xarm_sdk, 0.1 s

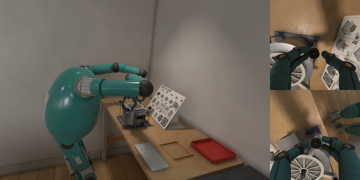R 335 -130 160, 0 0 -100, -92 39 0, 32, tips 0 -25 145, 12 25 146, -12 24 146. L 522 51 159, 1 -1 -100, 100 7 1, 33, tips 0 25 145, 12 -25 147, -12 -25 146. Base. Camera -112 -1209 615, 40 88 -25, 92 -39 8
right.set_servo_cartesian([335.2, -129.9, 159.6, -179.9, 0.3, -113.1])
right.set_gripper_position(216)
right.move_thumb(0.0, -24.9, 145.0)
right.move_index(11.5, 24.6, 146.4)
right.move_middle(-11.5, 24.0, 146.5)
left.set_servo_cartesian([521.8, 51.3, 159.2, 179.4, 0.5, 93.8])
left.set_gripper_position(220)
left.move_thumb(0.0, 25.1, 145.5)
left.move_index(11.5, -24.6, 146.9)
left.move_middle(-11.5, -24.6, 146.3)
base.move(0.0, 0.0, 0.0)

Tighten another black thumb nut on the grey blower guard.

right.set_servo_cartesian([335.8, -129.7, 159.8, -179.7, 0.1, -84.4])
right.set_gripper_position(214)
right.move_thumb(0.0, -25.0, 145.0)
right.move_index(11.5, 24.4, 145.7)
right.move_middle(-11.5, 23.4, 146.7)
left.set_servo_cartesian([521.3, 52.6, 159.4, 179.6, 0.5, 122.5])
left.set_gripper_position(224)
left.move_thumb(0.0, 26.0, 145.4)
left.move_index(11.5, -24.7, 146.8)
left.move_middle(-11.5, -24.7, 146.2)
